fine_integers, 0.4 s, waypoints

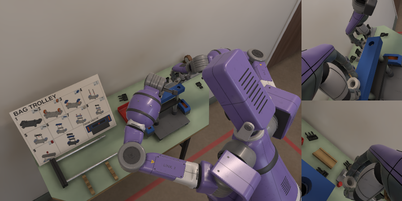R 521 -208 180, 0 0 -100, 99 -15 0, 19, tips 14 32 124, 24 66 125, 7 65 125, -10 44 56. L 496 -17 263, 1 0 -100, -48 87 0, 19, tips 15 -28 124, 24 -62 125, 6 -64 125, -10 -43 56. Base. Camera 59 634 1223, 37 -49 -79, -77 -63 3
52077,-20796,18012,23772,20496,-27,1863,1435,3170,12357,2358,6611,12507,708,6455,12475,-1026,4354,5588,49585,-1657,26297,-7821,30291,23,1948,1478,-2843,12357,2359,-6209,12472,592,-6372,12466,-986,-4323,5559,0,0,0

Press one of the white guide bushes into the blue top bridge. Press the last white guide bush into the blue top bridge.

52074,-20795,18016,23771,20495,-27,394,1760,5859,11258,2164,5055,12017,617,5103,11926,-1024,4314,5587,49573,-1647,25456,-7824,30287,16,443,1679,-4741,11765,2219,-5390,12194,572,-5493,12095,-981,-4240,5630,-5,21,-1
